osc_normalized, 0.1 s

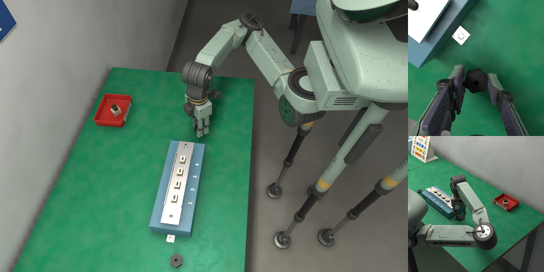R 554 -15 55, 0 0 -100, 55 -84 0, 33. Base. Camera 528 599 857, 1 -58 -81, -100 0 -2

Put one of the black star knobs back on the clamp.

[0.014, 0.032, 0.118, 0.001, 0.004, 0.018, 1.00, 0.000, 0.000, 0.000]
